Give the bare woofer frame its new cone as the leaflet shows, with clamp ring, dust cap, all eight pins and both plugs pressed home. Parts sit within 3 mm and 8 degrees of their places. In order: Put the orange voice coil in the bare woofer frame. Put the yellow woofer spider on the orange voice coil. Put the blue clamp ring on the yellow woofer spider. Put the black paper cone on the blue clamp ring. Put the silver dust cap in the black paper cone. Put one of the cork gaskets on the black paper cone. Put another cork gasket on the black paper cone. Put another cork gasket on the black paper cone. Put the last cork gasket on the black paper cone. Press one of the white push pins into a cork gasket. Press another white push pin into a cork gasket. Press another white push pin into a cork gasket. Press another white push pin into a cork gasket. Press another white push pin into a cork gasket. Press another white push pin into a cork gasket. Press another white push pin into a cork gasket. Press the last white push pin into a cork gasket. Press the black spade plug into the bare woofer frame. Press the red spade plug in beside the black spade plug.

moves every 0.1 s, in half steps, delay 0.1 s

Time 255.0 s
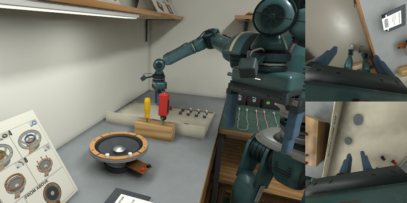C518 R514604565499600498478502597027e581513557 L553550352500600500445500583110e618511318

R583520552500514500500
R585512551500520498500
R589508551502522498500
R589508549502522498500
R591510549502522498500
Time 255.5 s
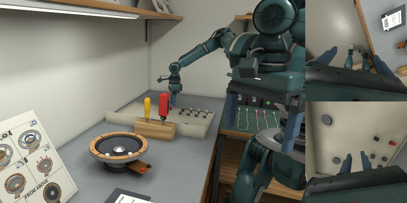C518 R538610580499600499491501600027e596512557 L553550352500600500445500583110e618512318

R591512547502524498500
R578516538502526498500
R560520527502524498500
R533530514502518498500
R512536503
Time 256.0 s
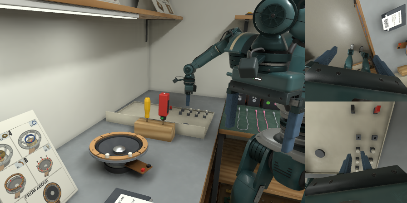C518 R560613591500600500514500599027e607512556 L553550352500600500445500583110e618512318

R502528500500502500500
R500516500
hold
hold
hold
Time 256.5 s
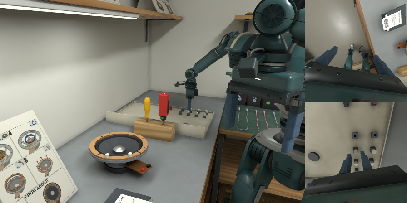C518 R561620591500600500518500598027e607516556 L553550352500600500445500583110e618512318

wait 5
R500502500
R500508500
R498512500
R498512500
R500512500
R500510500
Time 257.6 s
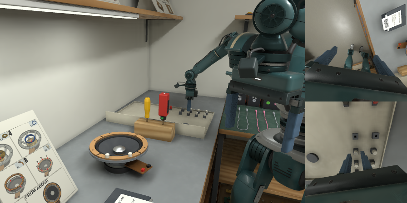C518 R561622591500600500518500598027e606517557 L553550352500600500445500583110e618512318

R498510500
R498512500
R500510500
R500506498
hold
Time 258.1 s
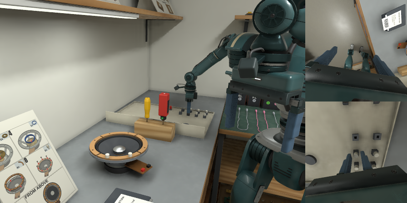C518 R561625591500600500518500598027e605519557 L553550352500600500445500583110e618512318

R500502500
hold
R500500500
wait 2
R500500500500500500472
hold
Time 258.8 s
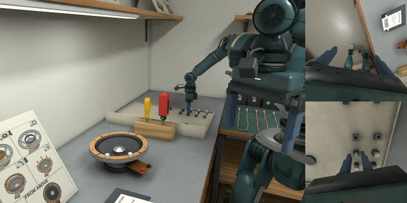C518 R561625591500600500518500598027e605519557 L553550352500600500445500583110e618512318

hold
hold
hold
hold
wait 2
R500488500
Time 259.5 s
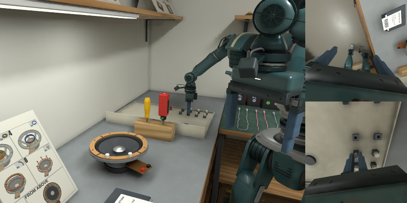C518 R561625591500600500518500598013e605519557 L553550352500600500445500583110e618512318

R502474500
R502460500500498500500
R496450498498492500500
R477452487496482498500
R457460474496470498500
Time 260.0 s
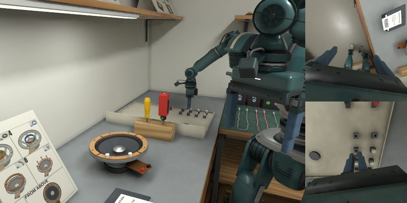C518 R561617591500600500515500599013e607514556 L553550352500600500445500583110e618512318

R436466461496464498500
R423468454494466500500
R421472450494472500500
R421476448496478500500
R417480446498486500500
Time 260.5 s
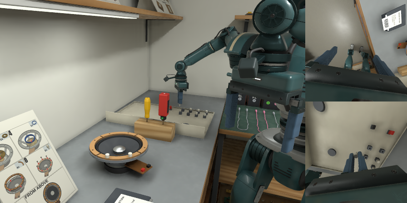C518 R543607580502600496486504599013e600510557 L553550352500600500445500583110e618512318

R413480447
R413480449
R415480449
R417482448
R417482446
